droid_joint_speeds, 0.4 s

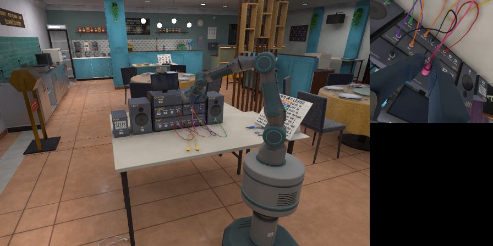R joints -54 8 105 -44 45 51, 465 385 1083, 66 6 -75, -38 89 -26, 13. Torso joints 65. Base. Camera -1018 755 1511, 91 -19 -36, -21 -98 -1

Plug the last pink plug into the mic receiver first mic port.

[0.15, 0.10, -0.18, 0.17, -0.04, 0.35, 1.00, 0.000, 0.000, 0.000, 0.000]
